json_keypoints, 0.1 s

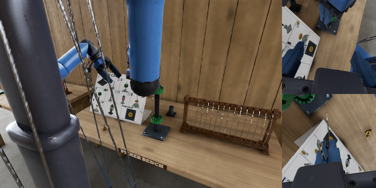R 380 -34 988, -1 0 -100, -87 49 1, 5. L 353 83 1057, 6 -67 -74, -100 -9 0, 94. Base. Camera -331 -381 1309, 84 38 -40, 40 -92 -3
{"right": {"points": [380.9, -34.2, 1108.1, 391.0, -40.0, 988.0, 369.3, -27.9, 988.2]}, "left": {"points": [346.1, 163.3, 1145.6, 296.7, 78.0, 1056.6, 410.1, 88.4, 1056.6]}, "base": [0.0, 0.0, 0.000]}

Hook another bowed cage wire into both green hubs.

{"right": {"points": [412.4, -41.7, 1108.5, 420.7, -48.0, 988.5, 404.9, -35.7, 988.4]}, "left": {"points": [346.2, 163.2, 1145.6, 296.6, 77.9, 1056.6, 410.1, 88.2, 1056.6]}}
